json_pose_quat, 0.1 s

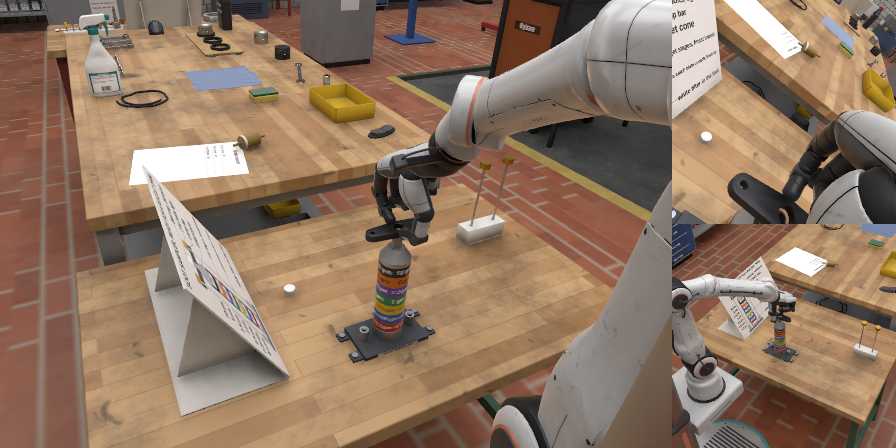R 527 -63 248, -1 -3 -100, 99 10 -1, 15, tips 24 40 154, 25 90 156, 9 64 89, -15 61 80, -31 60 72. Base. Camera -100 295 725, 78 -30 -55, -34 -94 3
{"arm": {"position": [0.527, -0.063, 0.248], "rotation": [0.007, 0.670, 0.742, -0.011], "gripper": 0.015, "thumb": [0.024, 0.040, 0.154], "index": [0.025, 0.090, 0.156], "middle": [0.009, 0.064, 0.089], "ring": [-0.015, 0.061, 0.080], "little": [-0.031, 0.060, 0.072]}, "base": [0.000, 0.000, 0.000]}

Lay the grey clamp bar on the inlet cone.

{"arm": {"position": [0.527, -0.063, 0.244], "gripper": 0.000, "thumb": [0.025, 0.047, 0.152], "index": [0.026, 0.084, 0.154], "ring": [-0.015, 0.062, 0.079]}}
